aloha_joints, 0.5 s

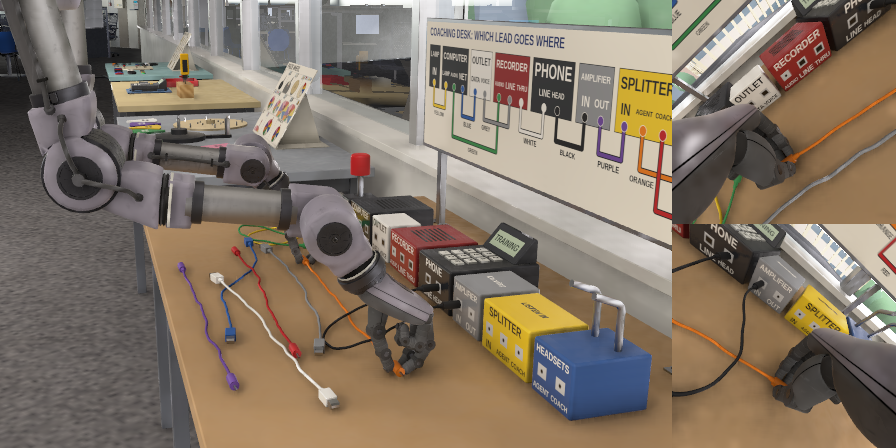R joints 6 -2 77 4 -49 -10, 504 -240 815, -4 -1 -100, 99 14 -4, 7, tips 15 37 124, 21 59 125, 5 58 125, -12 41 58, -27 39 53. L joints -7 -4 88 -10 -47 10, 432 259 815, -3 0 -100, -99 -13 3, 7, tips 15 -36 124, 21 -58 125, 5 -57 125, -11 -40 58, -27 -38 54. Torso joints 603. Base. Camera 272 -1274 1291, 14 96 -26, 99 -14 0
[-0.116, -0.064, 1.543, -0.169, -0.823, 0.183, 0.07, 0.015, -0.036, 0.124, 0.021, -0.058, 0.125, 0.005, -0.057, 0.125, -0.011, -0.040, 0.058, -0.027, -0.038, 0.054, 0.106, -0.037, 1.344, 0.064, -0.847, -0.177, 0.07, 0.015, 0.037, 0.124, 0.021, 0.059, 0.125, 0.005, 0.058, 0.125, -0.012, 0.041, 0.058, -0.027, 0.039, 0.053, 0.603, 0.000, 0.000, 0.000]

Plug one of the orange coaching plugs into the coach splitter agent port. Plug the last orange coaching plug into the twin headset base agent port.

[-0.150, -0.073, 1.749, -0.091, -0.981, 0.052, 0.00, 0.018, -0.057, 0.115, 0.020, -0.046, 0.120, 0.005, -0.046, 0.120, -0.011, -0.041, 0.057, -0.027, -0.040, 0.052, 0.084, -0.028, 1.545, 0.128, -1.053, -0.258, 0.00, 0.017, 0.057, 0.115, 0.020, 0.049, 0.121, 0.005, 0.048, 0.120, -0.012, 0.042, 0.056, -0.027, 0.040, 0.051, 0.603, 0.000, 0.000, 0.000]
